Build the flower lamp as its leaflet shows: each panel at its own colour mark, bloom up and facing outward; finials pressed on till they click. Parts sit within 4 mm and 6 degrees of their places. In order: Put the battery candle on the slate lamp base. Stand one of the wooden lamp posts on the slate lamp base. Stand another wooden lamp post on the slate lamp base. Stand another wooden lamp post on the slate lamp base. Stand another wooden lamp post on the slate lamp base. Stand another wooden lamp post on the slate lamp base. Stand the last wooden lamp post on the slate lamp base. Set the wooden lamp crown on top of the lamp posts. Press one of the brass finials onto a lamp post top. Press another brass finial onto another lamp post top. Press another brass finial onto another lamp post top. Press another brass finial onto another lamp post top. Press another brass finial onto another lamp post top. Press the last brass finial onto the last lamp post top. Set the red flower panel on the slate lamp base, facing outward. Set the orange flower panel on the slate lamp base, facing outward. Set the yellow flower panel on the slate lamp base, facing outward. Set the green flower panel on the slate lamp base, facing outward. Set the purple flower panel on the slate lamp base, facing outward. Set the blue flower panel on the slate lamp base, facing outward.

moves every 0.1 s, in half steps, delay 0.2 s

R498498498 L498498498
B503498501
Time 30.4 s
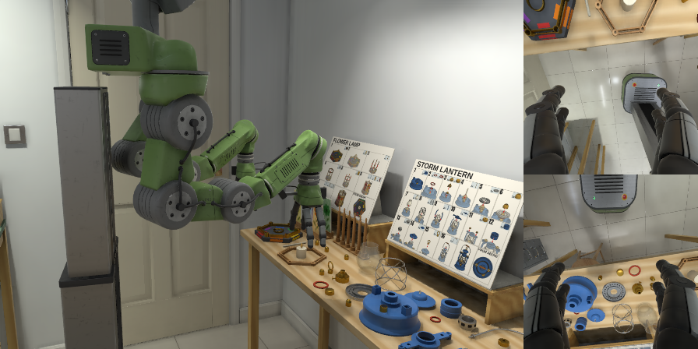C511 R536600549499600501472499596126t518426647i518574647m482574647r482426647e486564498 L490601631499600499526500404126t518574647i518426647m482426647r482574647e442565578

B510493504
R501500496 B521485507
B531478510
B540472513
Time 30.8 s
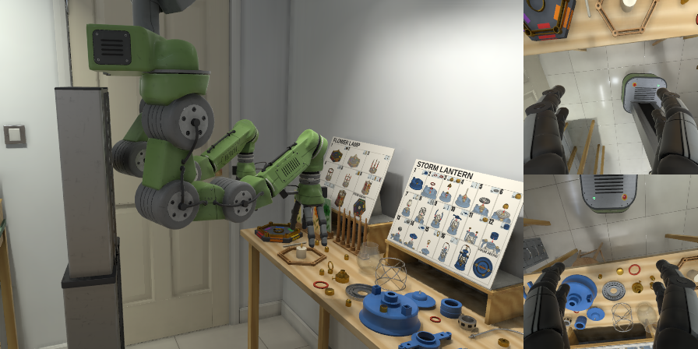C511 R539600549500600501471499596126t518426647i518574647m482574647r482426647e491564497 L492601631500600499527499404126t518574647i518426647m482426647r482574647e447565577

B546468516
B551465517
L500500500 B554463518
B553463518
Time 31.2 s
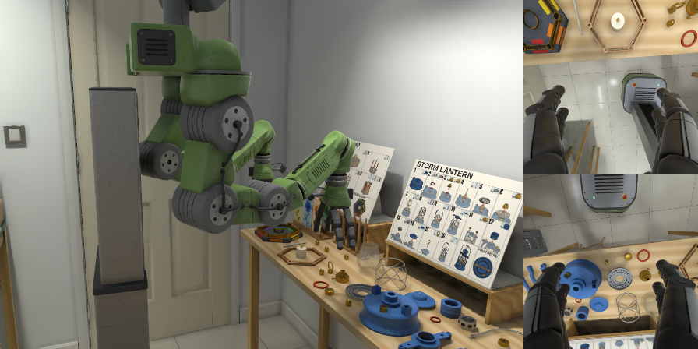C511 R561600546499600501467499594126t518426647i518574647m482574647r482426647e514564492 L511601625499600499531500405126t518574647i518426647m482426647r482574647e466565570

B551465518
B547468516
B541472513
B532477511
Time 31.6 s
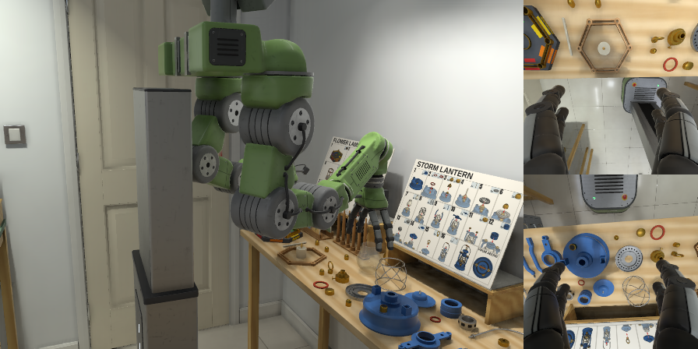C511 R585601545499600501462499592126t518426647i518574647m482574647r482426647e540564489 L530601621499600499536500407126t518574647i518426647m482426647r482574647e488565564

B523483508
B512491504
hold
hold
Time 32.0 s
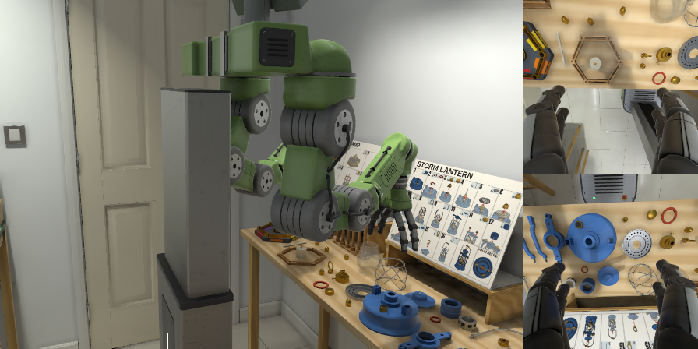C511 R597601544499600501460499591126t518426647i518574647m482574647r482426647e552564487 L540601619499600499539500408126t518574647i518426647m482426647r482574647e499565561

hold
hold
hold
hold
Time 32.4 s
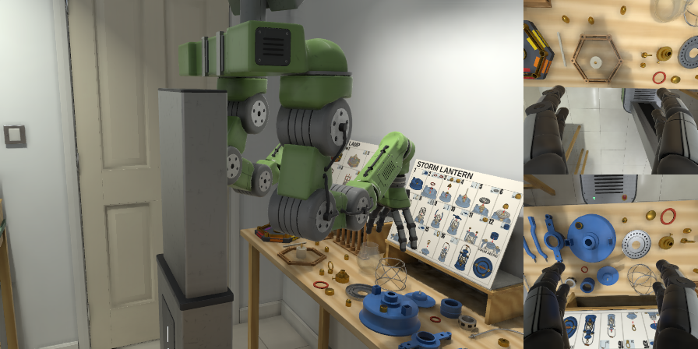C511 R595600545500600501460499591126t518426647i518574647m482574647r482426647e552564487 L538601620500600499539499408126t518574647i518426647m482426647r482574647e499565561

hold
hold
hold
R496498499
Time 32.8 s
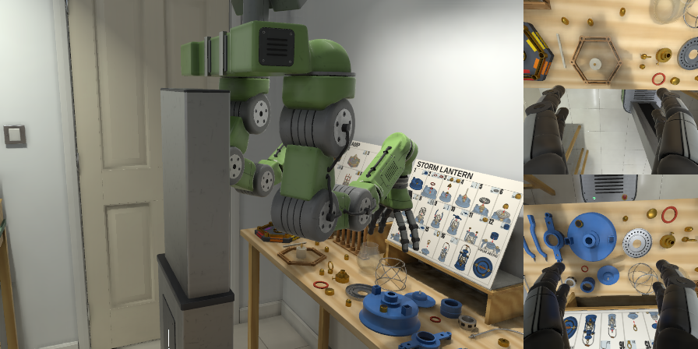C511 R596601544499600501460499592126t518426647i518574647m482574647r482426647e553564487 L540601620499600499539499408126t518574647i518426647m482426647r482574647e499565561

L498502500500502500500t500497500i500503500m500503500r500497500
L501514506500516502500t500492500i500509500m500509500r500491500
L500526514499534504500t500488500i500512500m500512500r500488500
L502542524499552506500t500490500i500511500m500511500r500489500
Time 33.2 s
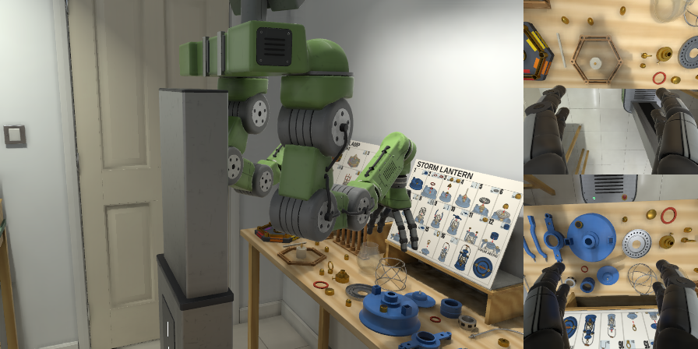C511 R596600545499600501460499591126t518426647i518574647m482574647r482426647e553564487 L539602620499600499534499406124t518570647i518430647m482430647r482570647e499566562

L504554534499564508500t500492500i500511500m500511500r500489500e519534529
L505558538500570510500t500494500i500511500m500511500r500489500
L502558536502572510500t500495500i500511500m500511500r500489500e516528522
L504558536506574509500t500494500i500511500m500511500r500489500
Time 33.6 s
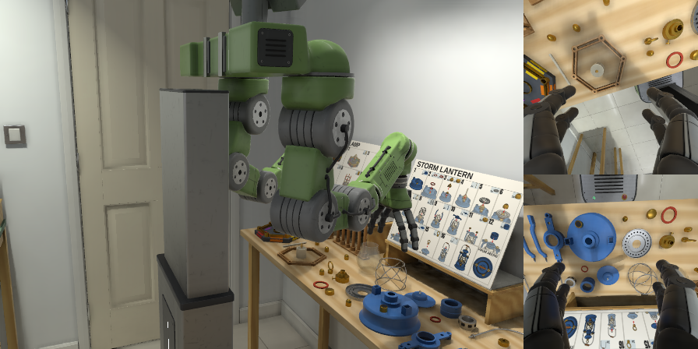C511 R596600545499600501460499592126t518426647i518574647m482574647r482426647e553564487 L539613628492600499491498400096t518557647i518445647m482445647r482555647e503573568

L502560534508574509500t500493500i500511500m500511500r500489500
L501558530507570507500t500492500i500511500m500511500r500489500
L501558526507562505500t500491500i500505500m500510500r500495500
L499548518507544503500t500491500i500505500m500505500r500495500
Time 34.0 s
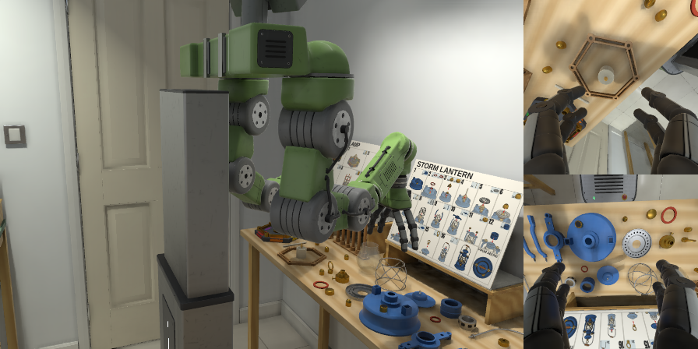C511 R596600545499600501460499591126t518426647i518574647m482574647r482426647e553564487 L539626636487599507442498419074t518549647i518459647m482459647r482541647e505581570

L499534508505526503500t500491500i500504500m500503500r500496500
L498518500t500500499i500502500r500498500
Lt500491498i500516497m500516497r500484497
Lt500497500i500502500m500501500r500498500
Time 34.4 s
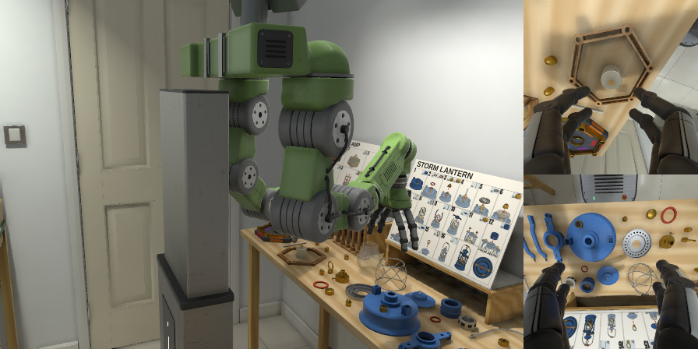C511 R596600545499600501460499592126t518426647i518574647m482574647r482426647e553564487 L539634640487598512425498434060t518539647i518463647m482464647r482537647e505586570

Lt500492499i500509498m500508498r500491498
Lt500500501i500494501m500493501r500506501
hold
hold
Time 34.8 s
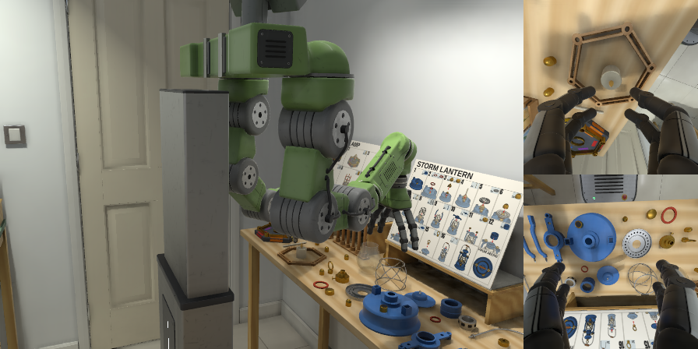C511 R596600545499600501460499592126t518426647i518574647m482574647r482426647e553564487 L539634639487598513425499434046t518533646i518471646m482471646r482529646e505586570

L499496496
hold
hold
hold
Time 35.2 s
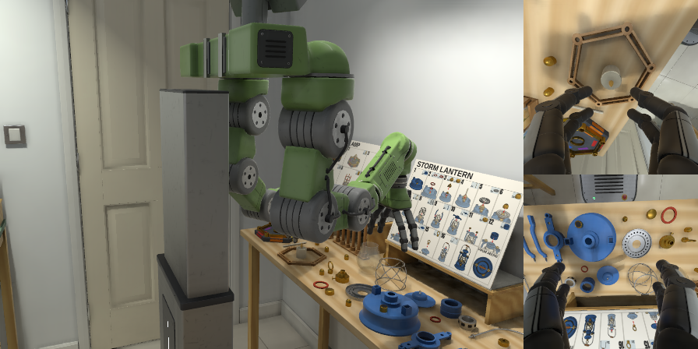C511 R596600545499600501460499592126t518426647i518574647m482574647r482426647e553564487 L539634639487598513425499434053t518535647i518466647m482465647r482534647e505586569

L498518498500502500500
L496536501
L496544501
L498540498502500498500
L498534498
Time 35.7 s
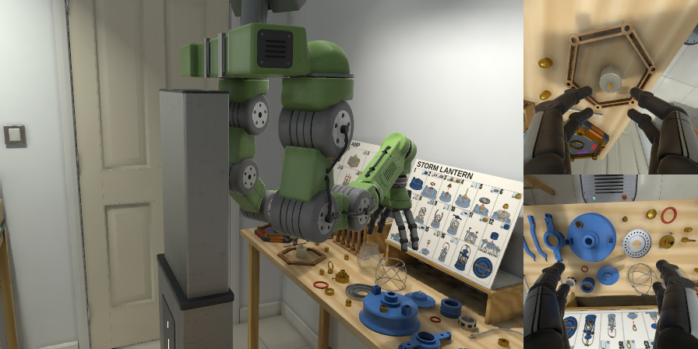C511 R596600545499600501460499592126t518426647i518574647m482574647r482426647e553564487 L539639640487598513425499434054t518535647i518465647m482465647r482534647e504587569

L498524498
L500512498
hold
hold
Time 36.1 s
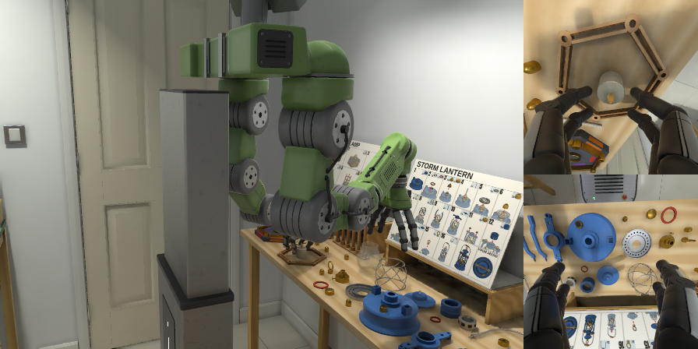C511 R596600545499600501460499592126t518426647i518574647m482574647r482426647e553564487 L539646640488598513425499434054t518535647i518465647m482465647r482534647e504589569

hold
L501498496
L501498494
hold
hold
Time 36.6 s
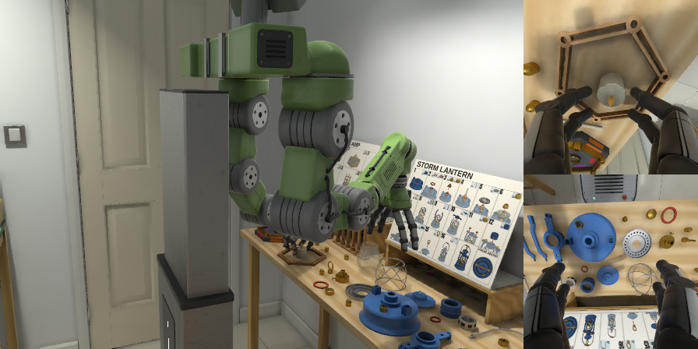C511 R596600545499600501460499592126t518426647i518574647m482574647r482426647e553564487 L539646639488598513425500434054t518535647i518465647m482465647r482534647e504589568

L500498498
hold
Lt500497500i500503500m500503500r500497500
Lt500491500i500508500m500508500r500492500
Lt500488500i500512500m500512500r500488500
Lt500489500i500512500m500512500r500488500
Lt500496499i500506499m500507499r500494499
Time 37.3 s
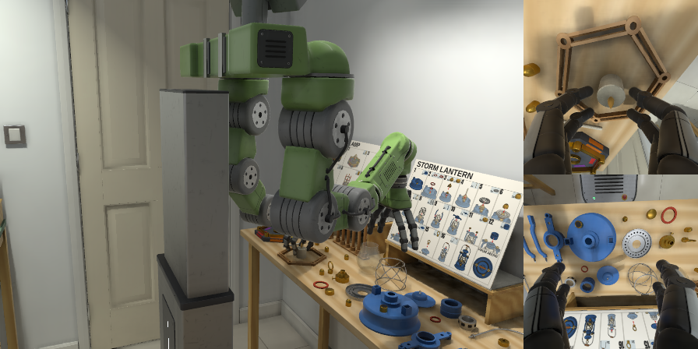C511 R596600545499600501460499592126t518426647i518574647m482574647r482426647e553564487 L539646639488598513425500434043t518529647i518470647m482470647r482530647e504589568

Lt500492497i500513496m500511496r500489496
Lt500486494i500520492m500516493r500484493
hold
Lt500484495i500522493m500510497r500490497
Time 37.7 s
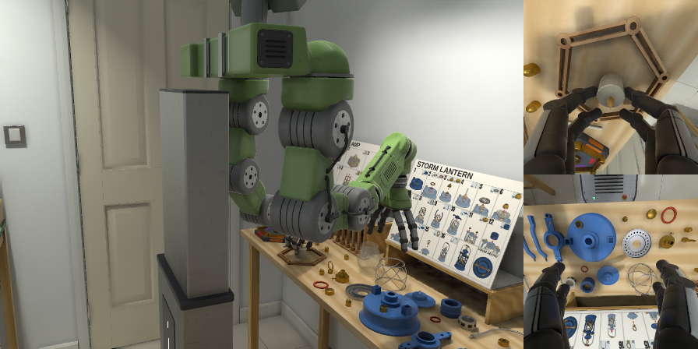C511 R596600545499600501460499592126t518426647i518574647m482574647r482426647e553564487 L539646639488598513425500434033t518524647i518476647m482483644r482517644e504589568

Lm500504499
Lr500497500
hold
hold
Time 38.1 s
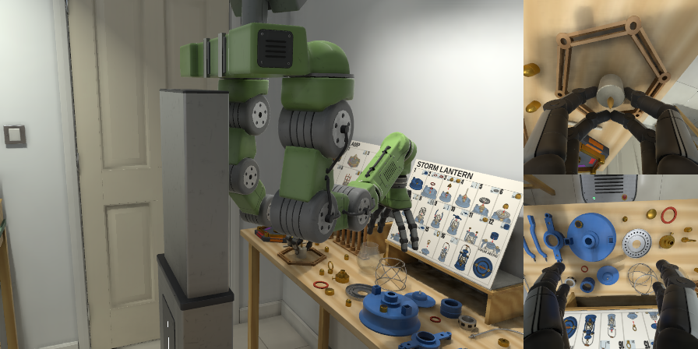C511 R596600545499600501460499592126t518426647i518574647m482574647r482426647e553564487 L539646639488598513425500434032t518523646i518476647m482493641r482506641e504589568

L500484502
L500470510500502502500
L494468534500510502500
L486474557500518500500
L479476579500522500500
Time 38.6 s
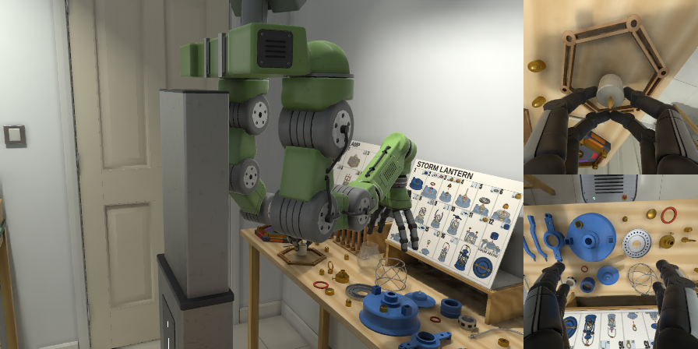C511 R596600545499600501460499592126t518426647i518574647m482574647r482426647e553564487 L539642643488598514423499437032t518523646i518476647m482493641r482506641e505588571

L476470594500526500500
L473468600500528500500
L473470600502528500500
L471474601502528500500
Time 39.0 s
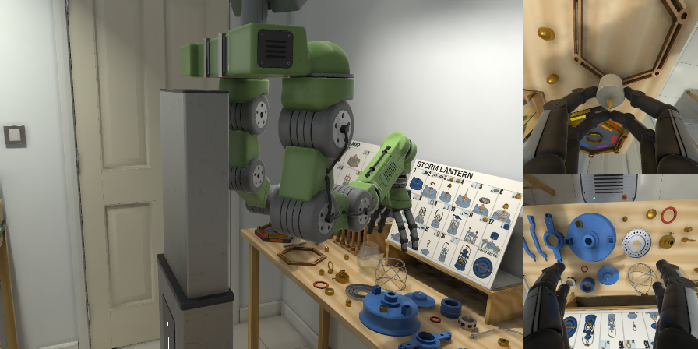C511 R596600545499600501460499592126t518426647i518574647m482574647r482426647e553564487 L534636663490598515412499452032t518523646i518476647m482493641r482506641e508583585

L469476601502530500500
L465482602502530500500
L463492600502528500500
L467506589502528500500
